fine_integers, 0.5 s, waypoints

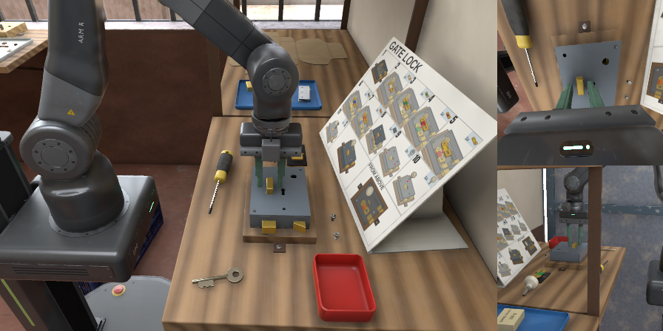R 448 5 80, 0 0 -100, 100 0 0, 28. Camera 436 -558 537, -4 80 -60, 100 4 -1
44817,456,7978,22213,22164,-13,2811

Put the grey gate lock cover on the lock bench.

44834,391,7124,22238,22235,-53,11
